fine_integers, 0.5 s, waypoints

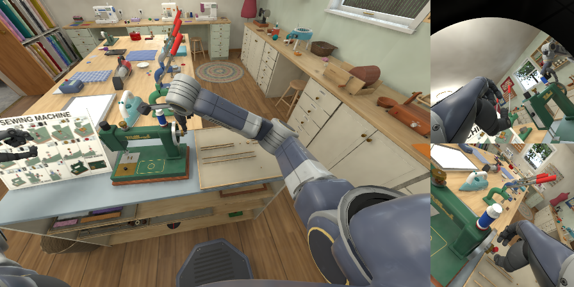R 540 25 242, 6 -1 -100, 99 12 5, 26, tips 14 26 124, 24 67 125, 6 67 125, -10 40 66, -22 39 59. L 516 485 272, 46 -79 -41, -23 34 -91, 12, tips 17 -28 106, 17 -66 108, 6 -43 74, -10 -40 66, -21 -39 59. Base. Head -11 50. Camera 110 -13 623, 63 -13 -77, -20 -98 0
54038,2521,24219,20517,23147,452,2579,1447,2623,12433,2426,6689,12511,587,6716,12479,-968,4026,6603,-2170,3876,5933,51581,48545,27235,-6634,23378,-15257,1181,1744,-2781,10606,1747,-6585,10784,636,-4340,7383,-978,-4038,6618,-2136,-3930,5922,0,0,0,-1998,8687

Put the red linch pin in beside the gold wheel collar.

51418,-2605,26398,20522,23135,449,2560,1456,2691,12436,2423,6645,12513,583,6667,12476,-969,4035,6558,-2155,3876,5937,51566,48542,27236,-6627,23382,-15243,1180,1704,-2767,10605,1748,-6577,10777,634,-4392,7312,-978,-4040,6630,-2120,-3926,5859,0,-30,0,-1878,8679
